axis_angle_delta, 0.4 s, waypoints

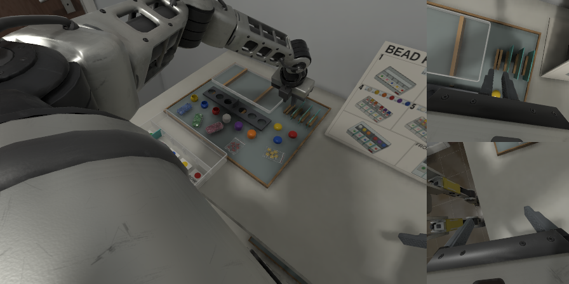R 350 -111 943, -4 50 -87, 100 8 0, 110. L 623 296 882, 40 5 -91, 13 -99 0, 18. Base. Head 50 53. Camera 88 57 1343, 39 46 -80, 77 -64 0

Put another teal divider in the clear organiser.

right position: 0.0 0.0 0.0; rotation: 0.88 0.46 0.14 0.1
left position: 4.1 -1.8 -0.8; rotation: 0.39 -0.91 -0.13 0.4
base: 0.0 0.0 0.0
